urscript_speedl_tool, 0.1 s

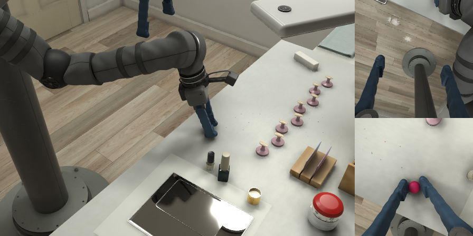R 89 686 736, 29 96 -3, -9 0 -100, 25. L -56 454 896, 0 100 0, -45 0 -89, 124. Camera 703, 0 66 75, 100 0 0

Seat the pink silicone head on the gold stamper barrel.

speedl(in_tool([0.012, 0.005, -0.038, 0.00, 0.00, 0.00]), a=5) # right
rq_move(210) # right
speedl(in_tool([0.000, 0.000, 0.000, 0.00, 0.00, 0.00]), a=5) # left
rq_move(0) # left
